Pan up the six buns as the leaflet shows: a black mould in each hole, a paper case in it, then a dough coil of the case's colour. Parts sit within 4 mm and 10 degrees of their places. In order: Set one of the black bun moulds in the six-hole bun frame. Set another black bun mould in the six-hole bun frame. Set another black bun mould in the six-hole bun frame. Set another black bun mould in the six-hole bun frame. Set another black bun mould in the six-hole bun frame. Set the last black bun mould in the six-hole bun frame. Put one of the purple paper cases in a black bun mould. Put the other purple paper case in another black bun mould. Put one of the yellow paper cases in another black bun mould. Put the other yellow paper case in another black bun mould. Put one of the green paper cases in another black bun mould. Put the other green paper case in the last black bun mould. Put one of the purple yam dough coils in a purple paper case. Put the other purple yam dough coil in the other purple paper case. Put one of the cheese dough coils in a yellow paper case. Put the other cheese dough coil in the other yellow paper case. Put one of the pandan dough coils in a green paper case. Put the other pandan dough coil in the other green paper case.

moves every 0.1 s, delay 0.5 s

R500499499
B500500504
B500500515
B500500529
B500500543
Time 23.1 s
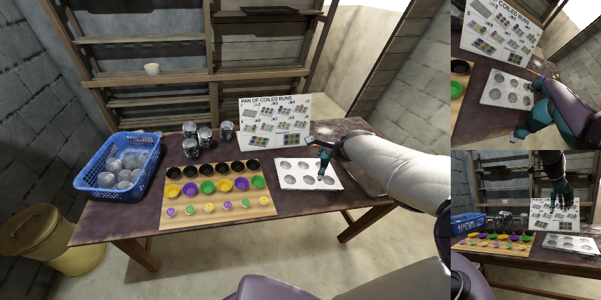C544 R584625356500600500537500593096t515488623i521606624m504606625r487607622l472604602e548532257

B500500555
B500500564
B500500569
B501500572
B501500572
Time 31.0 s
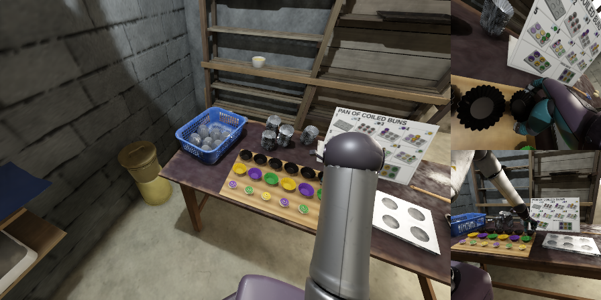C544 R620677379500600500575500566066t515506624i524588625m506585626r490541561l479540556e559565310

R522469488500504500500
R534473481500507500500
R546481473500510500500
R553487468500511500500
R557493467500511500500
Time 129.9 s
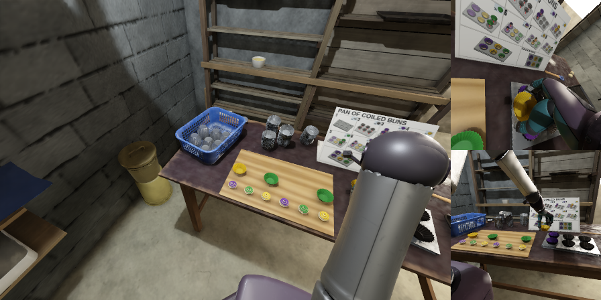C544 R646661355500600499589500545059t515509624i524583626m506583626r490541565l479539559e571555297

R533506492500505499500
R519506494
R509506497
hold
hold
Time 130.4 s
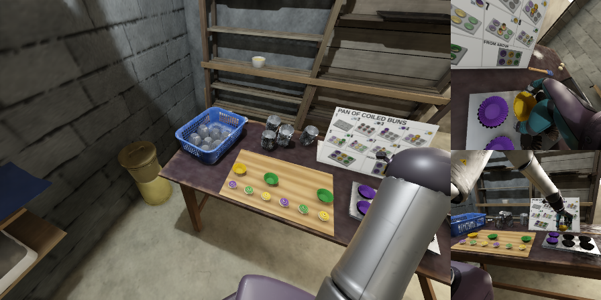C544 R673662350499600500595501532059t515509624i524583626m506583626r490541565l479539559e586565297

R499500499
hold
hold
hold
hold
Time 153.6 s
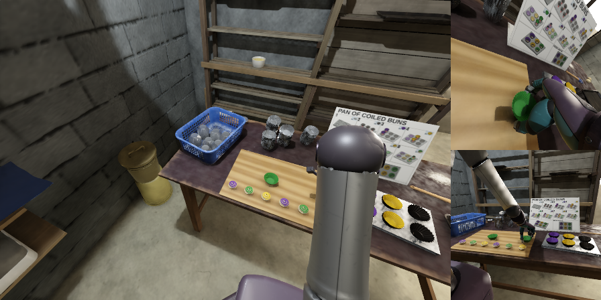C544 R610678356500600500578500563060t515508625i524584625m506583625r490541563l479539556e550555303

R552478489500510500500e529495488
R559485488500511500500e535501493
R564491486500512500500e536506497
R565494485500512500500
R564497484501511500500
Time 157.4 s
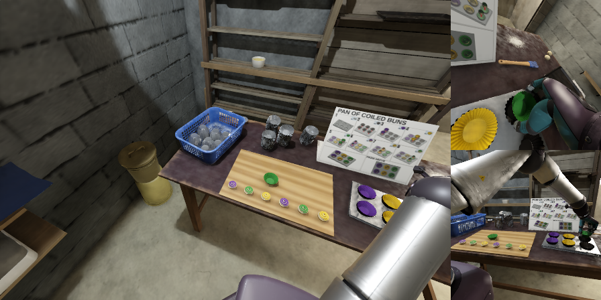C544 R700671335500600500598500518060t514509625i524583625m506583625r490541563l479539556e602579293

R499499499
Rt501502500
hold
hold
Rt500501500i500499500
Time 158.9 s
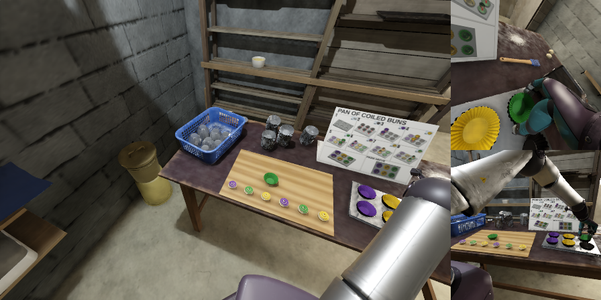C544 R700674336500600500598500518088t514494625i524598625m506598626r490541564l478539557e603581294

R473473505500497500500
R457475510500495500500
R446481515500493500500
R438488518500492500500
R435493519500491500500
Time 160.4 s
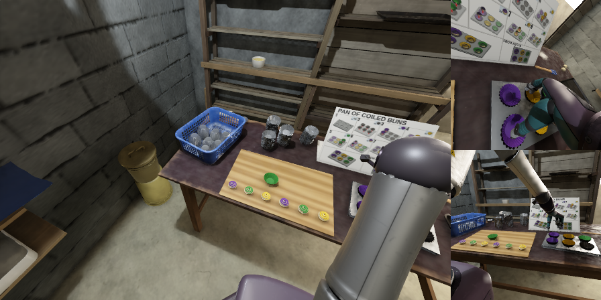C544 R651662350500600500591500542091t515494625i524600625m506600625r490540566l479539559e573555295

R434499519500486500500
R435498518500486500500
R437499518500486501500
R436499518500485501500
R435498519500485501500
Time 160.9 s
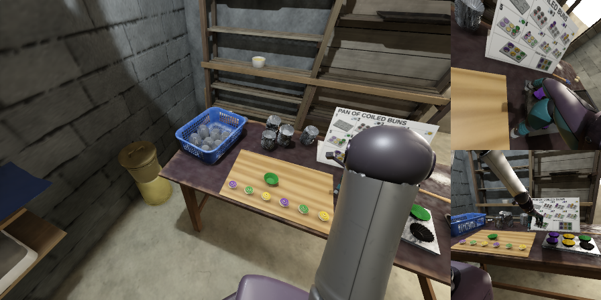C544 R618662360500600500580500560091t515494625i524600625m506600625r490540566l479539559e553549295

R433498519500485500500
R432499519500485500500
R433501518500485500500
R439504517500486500500
R447506516500488501500
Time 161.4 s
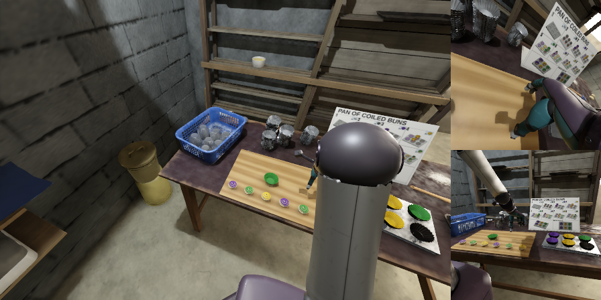C544 R590661368500600500565500576091t515494625i524600625m506600625r490540566l479539559e541546293

R457509512500491501500
R468510509500493501500
R480509505
R490507502501498500500
R497503500501499500500
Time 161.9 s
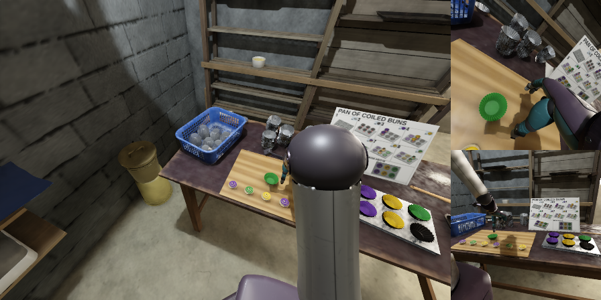C544 R562662377500600500547500588091t515494625i524600625m506600625r490540566l479539559e530547293

hold
hold
hold
hold
R501500498
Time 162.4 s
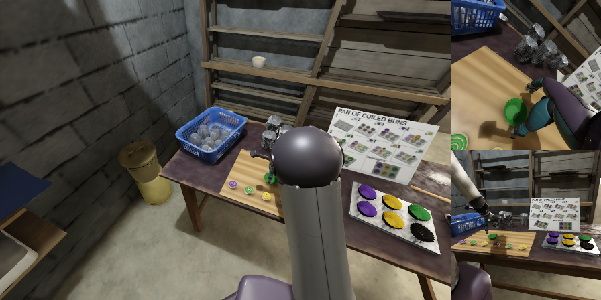C544 R553666380500600500541500591091t515494625i524600625m506600625r490540566l479539559e527550295

R502500498
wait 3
R502508499
R503516499
R503524499
R502524499
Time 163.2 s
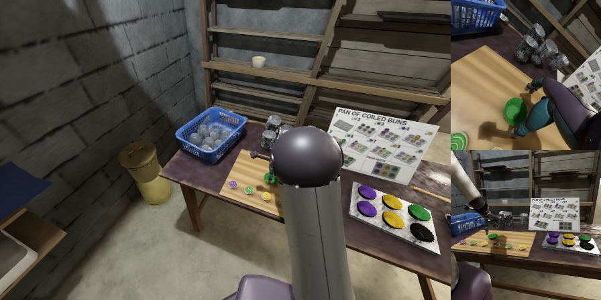C544 R553666380500600500541500591091t515494625i524600625m506600625r490540566l479539559e527550295

R502522498
R501517498
hold
R500504499
hold
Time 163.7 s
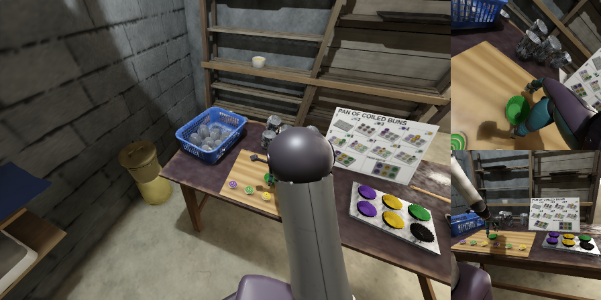C544 R554673380500600500541500591091t515494625i524600625m506600625r490540566l479539559e526554300

hold
hold
Rt500504500i500493500m500495500
Rt500510500i500487500m500488500
Rt500510500i500488500m500488500
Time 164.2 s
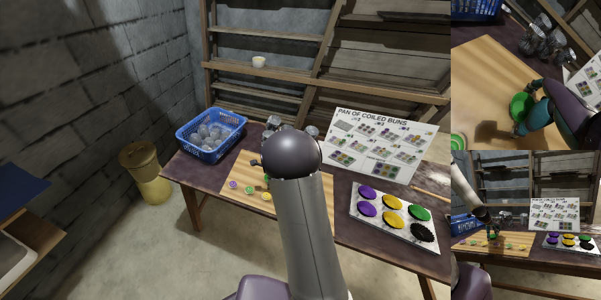C544 R554678380500600500541500591091t515494625i524600625m506600625r490540566l479539559e525557303

Rt500509499i500495500m500490500
Rt500503499i500497500
Rt500503500i500498500
Ri500498500m500498500
Rt500503500i500498500r500500498l500500499
Rt500502500r501500500l500499500
Rt500502500r500500499l500500499
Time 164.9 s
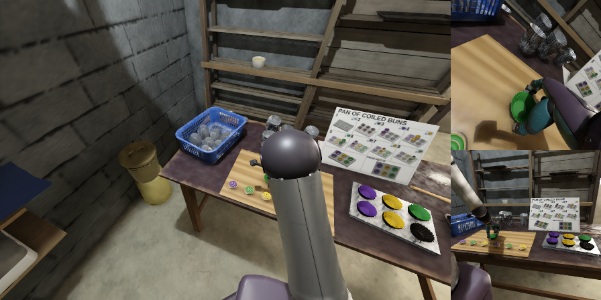C544 R554678380500600500541500591066t515505625i524587625m506587625r490540566l479539559e525557303

Rt500502500i500498500m500498500r500501498l500500499
Rl500501498
Rt500503500i500498500
Rr500500499
R501498498t500502500
R500491498t500501500
R501483498r500500501
R505472496500501500500i500499500l501500501
R513466492500502500500
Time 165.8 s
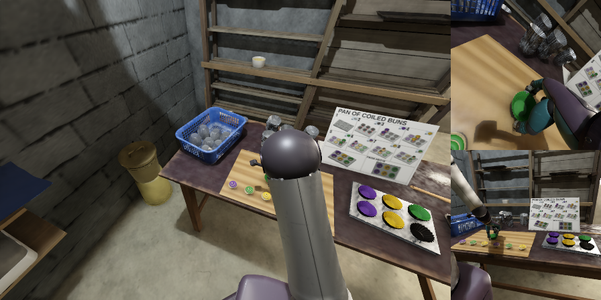C544 R554678380500600500541500591060t515509624i524584625m506583626r490541563l478540557e525557303

R526466487500505500500r500500501
R539472481500509500500t500501500
R551481475500512500500
R558488471500513500500
R562494468500514500500
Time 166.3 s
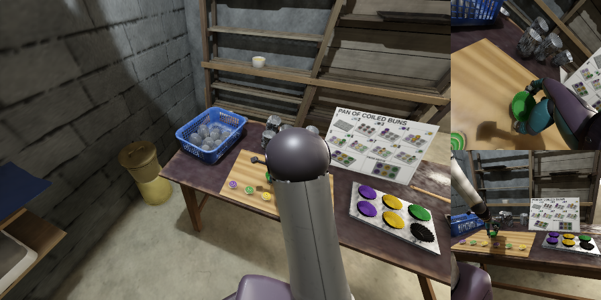C544 R555670379500600500542500591060t515508624i524584625m506583626r490541564l479540558e527552297

R564497467500514500500
R564497467500515500500
R563497467500515500500
R562498468500515500500
R562500470500515500500m500500499
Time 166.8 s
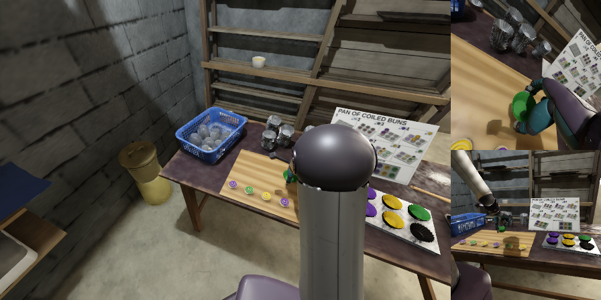C544 R574662370500600500554500584060t515508624i524584625m506582626r490541564l479540558e533546292

R563501470500515500500
R564501471499515500500
R564500470500515500500
R563499470500515499500e532505498
R562499469500514499500e533506497
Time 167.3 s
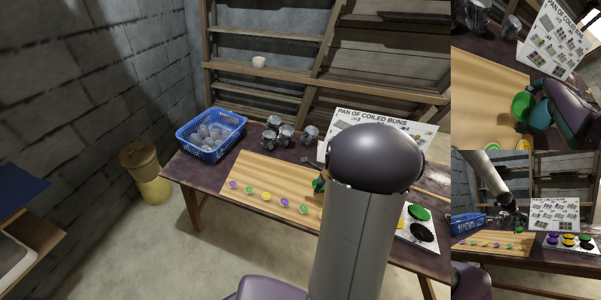C544 R601661356500600500572500570060t515508624i524584625m506582626r490541564l479540558e544544289

R562499469500514499500
R563499469500514500500
R565499469500513500500
R565498469500512500500
R565498469500512500500
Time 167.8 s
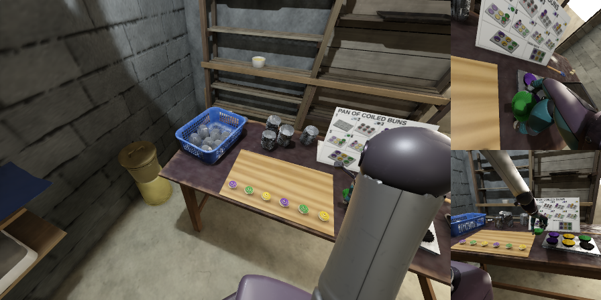C544 R629662343500600500586500552060t515508624i524584625m506583625r490541564l479540558e558545289

R563498470500512499500
R561500471500511499500
R556501472500510499500
R549503474500508500500
R539505478500507500500
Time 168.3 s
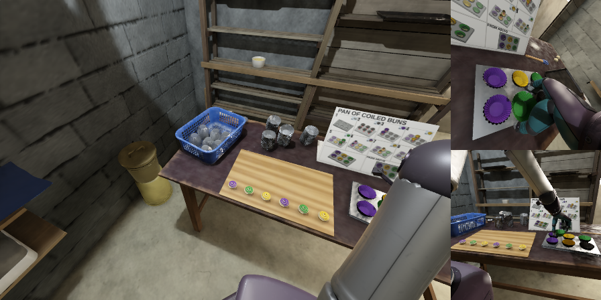C544 R660661329499600500595501532060t515508624i524584625m506583625r490541564l479540558e577550286

R529507484501505499500
R517508490
R508506496
R502504499
hold
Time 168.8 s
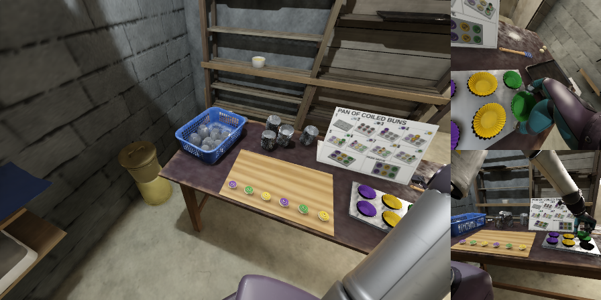C544 R683662317499600500598501518060t515508624i524584625m506583625r490541564l479540558e591558283

hold
R499499499
hold
hold
hold
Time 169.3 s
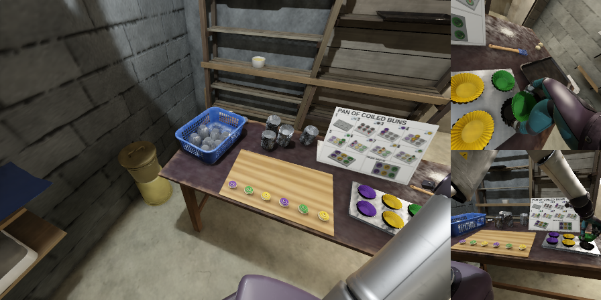C544 R688665315500600500599500515060t515508624i524584625m506583625r490541564l479540558e594561283

hold
R498499500
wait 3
R499504499
R499510499
R499516499
R499518499
R498516499
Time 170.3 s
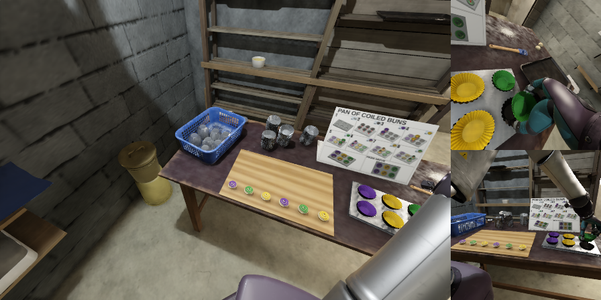C544 R688665315500600500599500515060t515508624i524584625m506583625r490541564l479540558e594561284

R498513500
R498509500
hold
R499501499
R499500499
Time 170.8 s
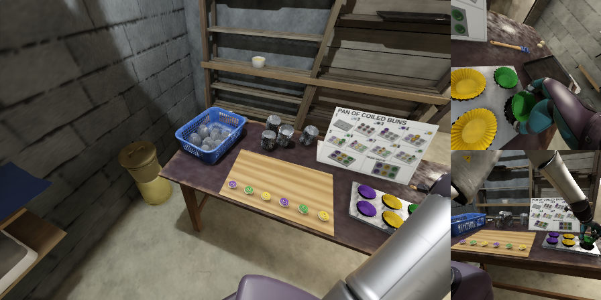C544 R688671315500600500599500515060t515508624i524584625m506583625r490541564l479540558e596563285

hold
hold
hold
R499498499
R499497499t500501500i500499500
Rt500498500i500502500m500502500
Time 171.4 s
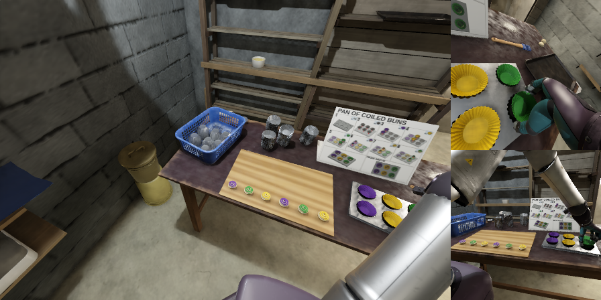C544 R687674315500600500599500515060t515508624i524584625m506583625r490541564l479540558e597565286

Rt500495500i500505500m500505500
Rt500489500i500512500m500512500
Rt500488500i500514500m500515500r500500501l500500501
hold
Rm500505500l500499501
R499493500r500500501
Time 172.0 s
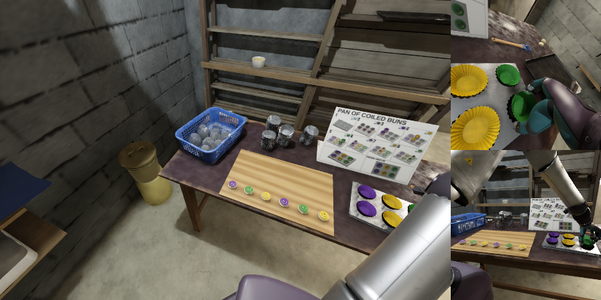C544 R687674315500600500599500515064t515506624i524586625m506585625r490541564l479540558e596565286

R498486500
R489476503500499500500
R476470506500497501500
R459471510500495500500
R445476513500494500500
